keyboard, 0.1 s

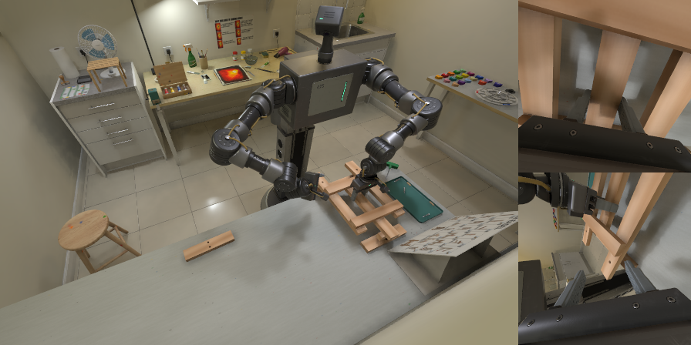R 249 785 668, 60 57 57, -15 77 -61, 70. L 448 884 676, -1 100 0, -92 -1 -40, 47. Base. Camera 975, -1 73 69, 100 2 0

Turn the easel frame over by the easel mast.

L> f5 x10
